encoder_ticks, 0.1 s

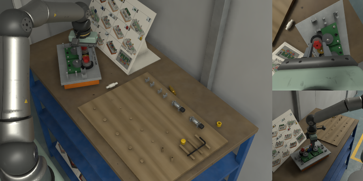R joints -58 38 -28 86 19 62 159, 487 364 97, 0 -1 -100, -73 68 0, 34. Torso joints 510. Base. Camera -39 -680 1040, 43 56 -71, 80 -61 0
1388,2477,1728,3023,2263,2748,3856,34,510,0,0,2048

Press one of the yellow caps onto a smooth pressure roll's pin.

1390,2460,1723,3021,2256,2763,3853,34,510,0,0,2048
